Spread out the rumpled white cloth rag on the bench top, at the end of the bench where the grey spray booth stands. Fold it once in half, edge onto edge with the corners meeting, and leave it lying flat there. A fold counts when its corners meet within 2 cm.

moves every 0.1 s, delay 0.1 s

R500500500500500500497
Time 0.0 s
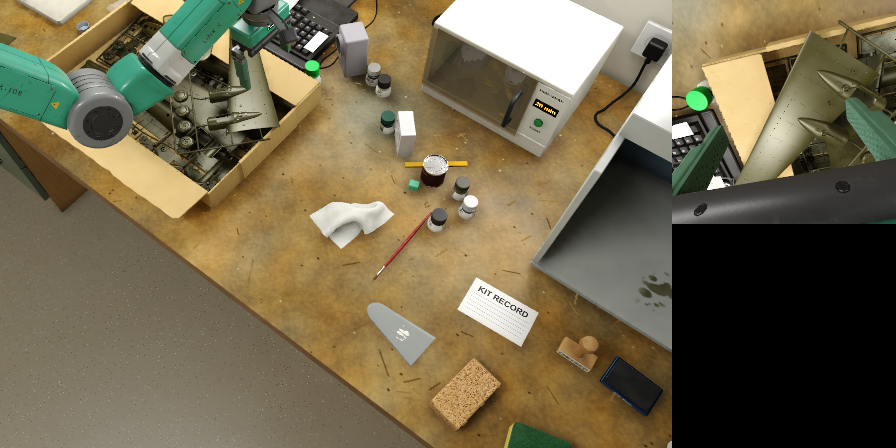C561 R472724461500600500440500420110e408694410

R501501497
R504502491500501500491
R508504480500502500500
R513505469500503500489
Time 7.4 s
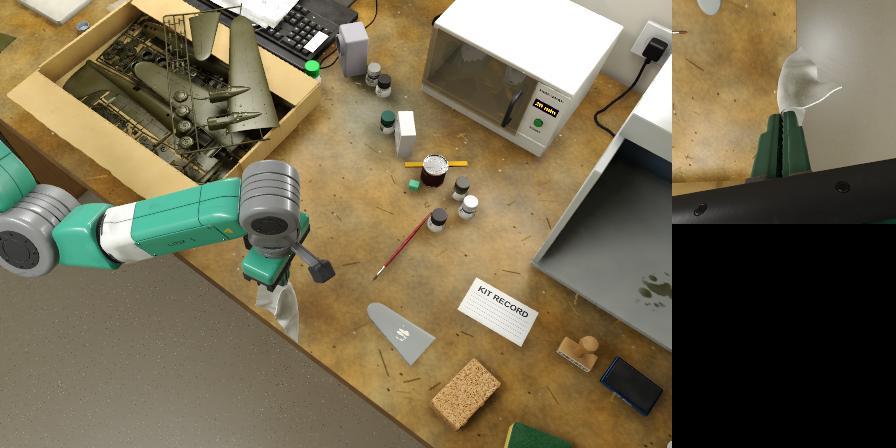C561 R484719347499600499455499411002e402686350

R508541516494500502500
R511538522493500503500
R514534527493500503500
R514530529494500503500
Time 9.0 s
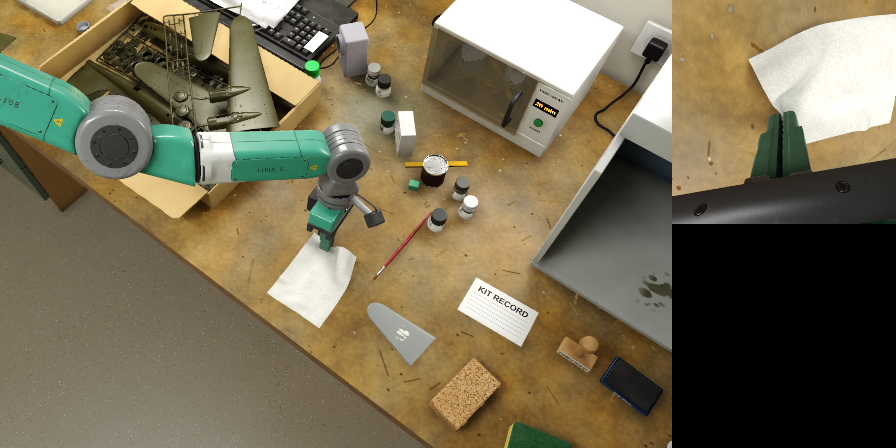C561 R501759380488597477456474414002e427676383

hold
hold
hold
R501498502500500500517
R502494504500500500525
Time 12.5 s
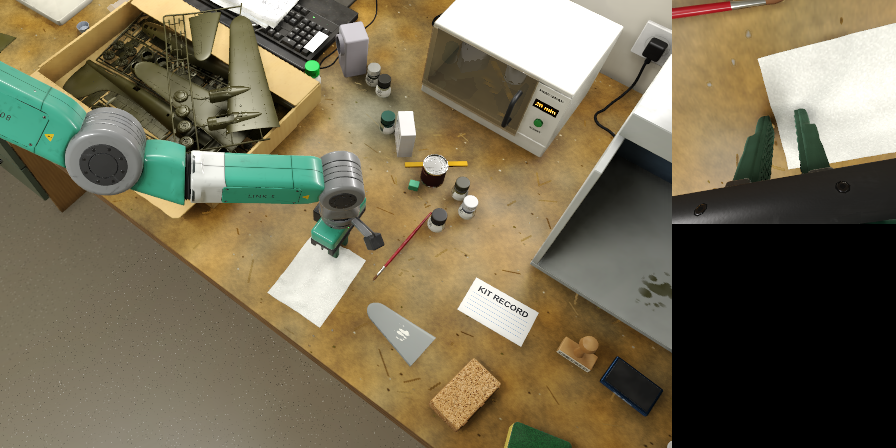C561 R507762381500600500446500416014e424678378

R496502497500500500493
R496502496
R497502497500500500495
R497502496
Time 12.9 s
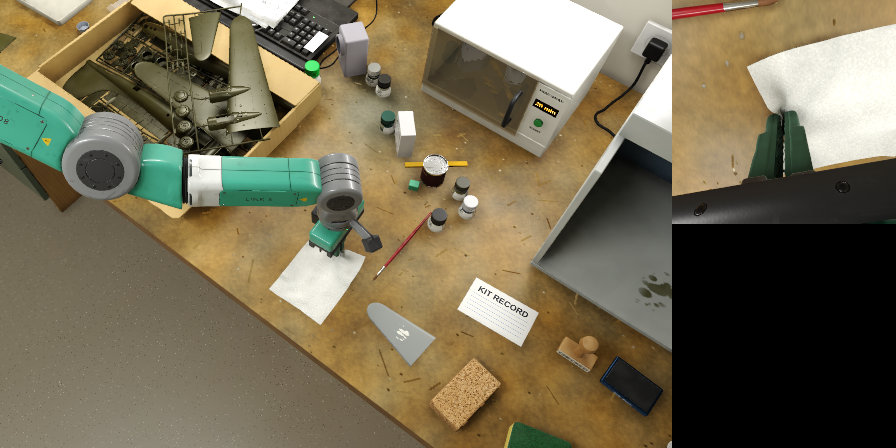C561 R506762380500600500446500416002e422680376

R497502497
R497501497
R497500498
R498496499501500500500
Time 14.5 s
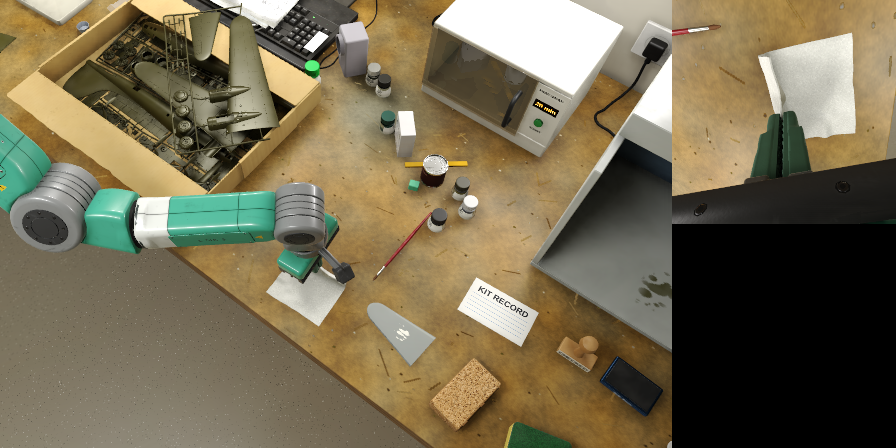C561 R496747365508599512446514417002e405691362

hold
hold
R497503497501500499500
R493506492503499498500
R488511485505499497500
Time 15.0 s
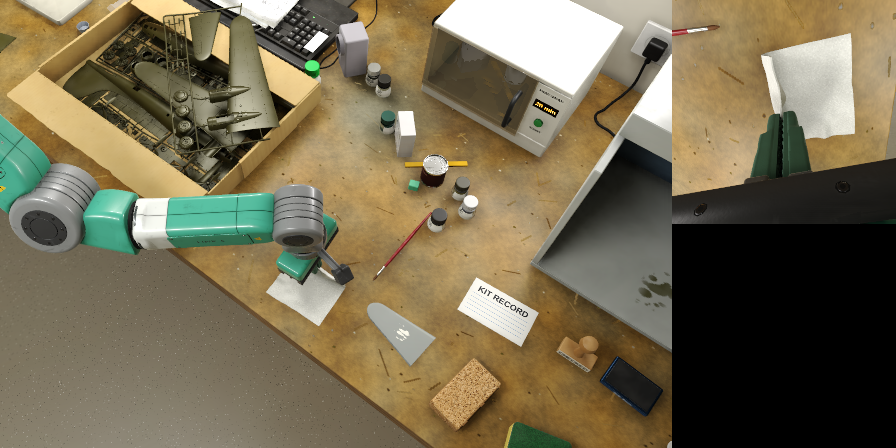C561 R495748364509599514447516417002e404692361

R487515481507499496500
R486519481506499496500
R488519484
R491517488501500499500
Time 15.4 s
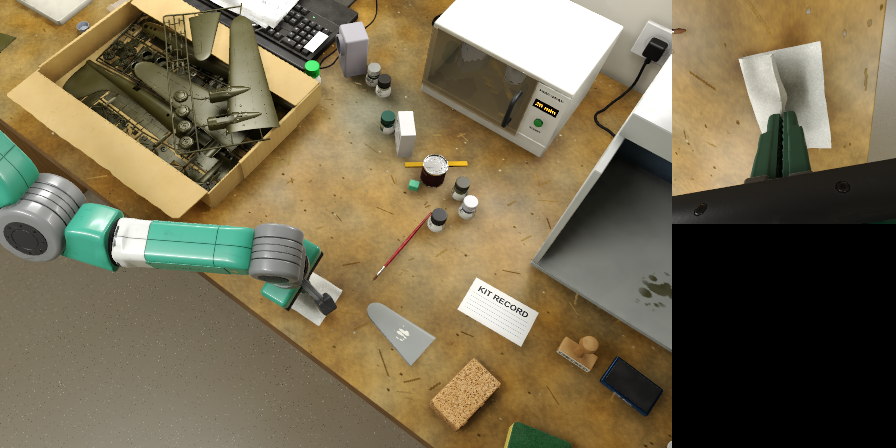C561 R491754358513597521449525418002e398695360

R495513491501500499500
R497507496
R499503499
hold
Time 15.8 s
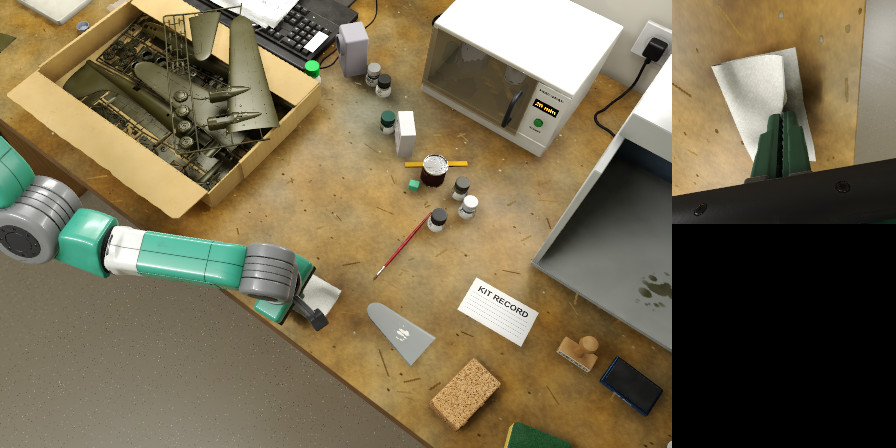C561 R488759355514597522449526418002e396696360

hold
hold
R499499499500500500514
R498498497500500500525
R496493493
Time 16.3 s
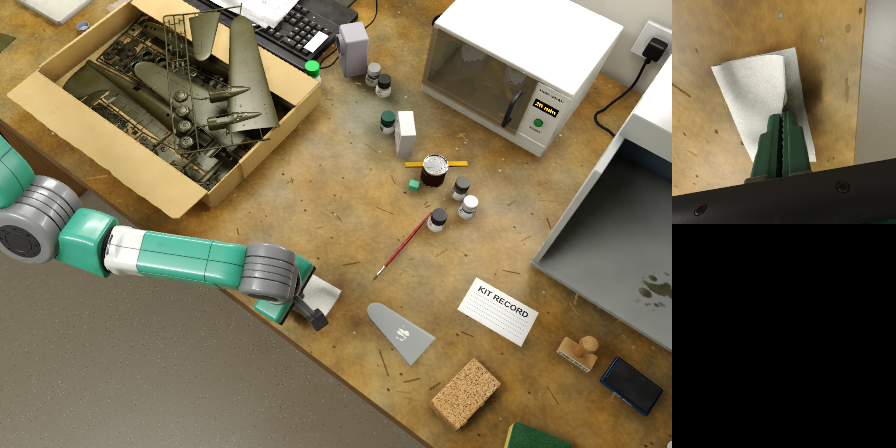C561 R488759354514597522449526418006e396696360

R495486491500500500511
R493477492499500501500
R493469496498500502526
R495464505493500504500
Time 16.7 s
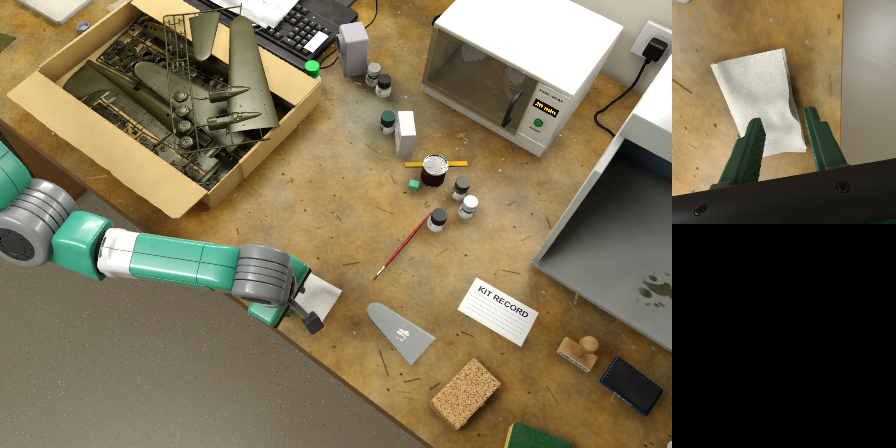C561 R486753352513597521449525418038e394697359

R497463515489500507525
R499465523488500508500
R500468521488500508507
R500476516491500506500e514491499
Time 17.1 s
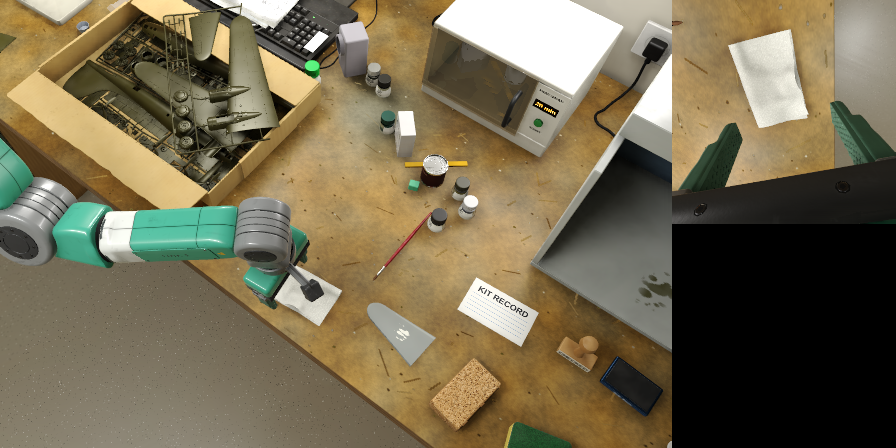C561 R485739356507599509448511416084e396696359

R500485510495500504500
R499493504498500503500
hold
hold
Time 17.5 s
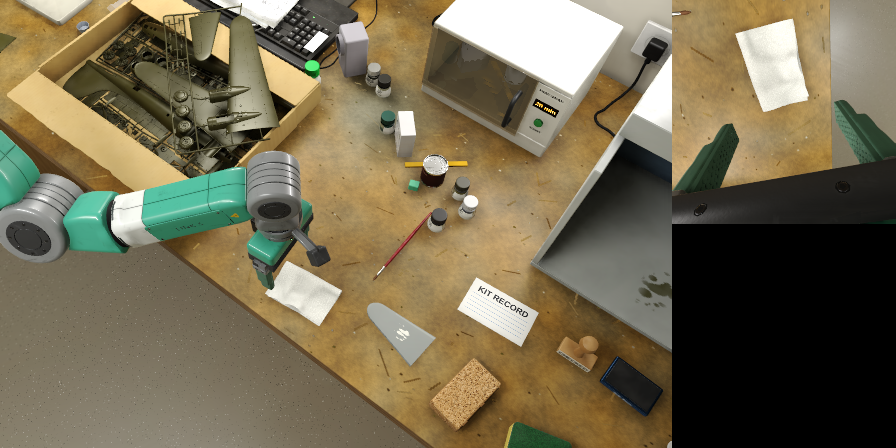C561 R485732361500600500447500415090e400693359

R500500500500500500500
hold
hold
hold
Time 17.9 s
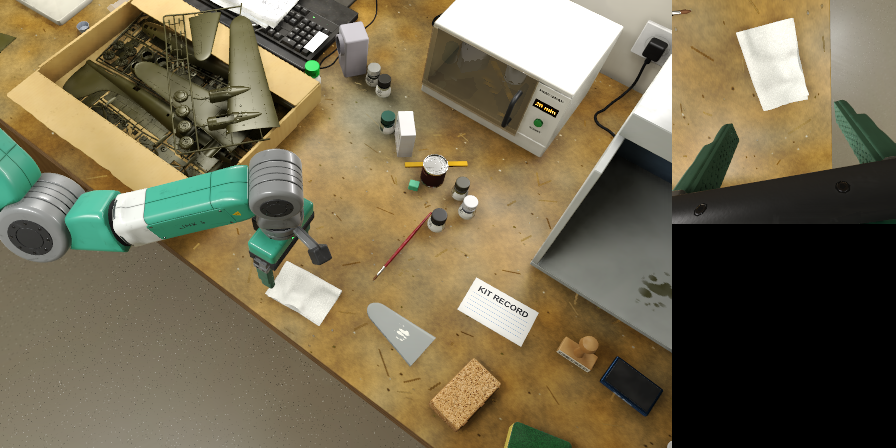C561 R485732361500600500447500415090e401693359

hold
hold
hold
hold
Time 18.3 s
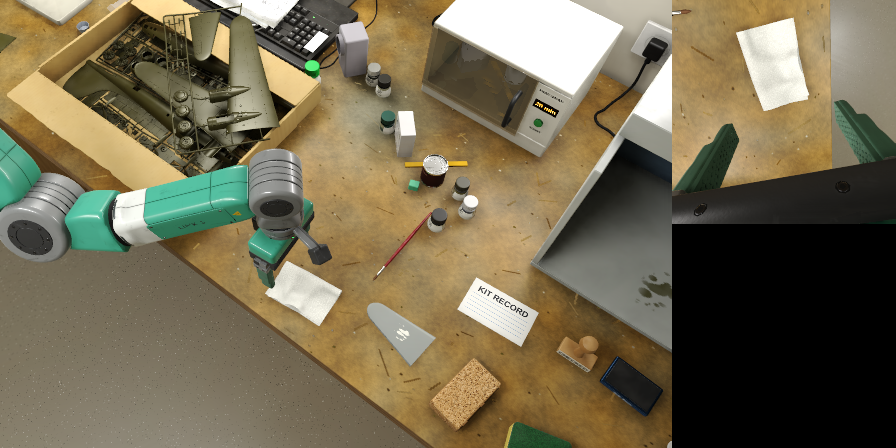C561 R485732361500600500447500415090e401693359

done
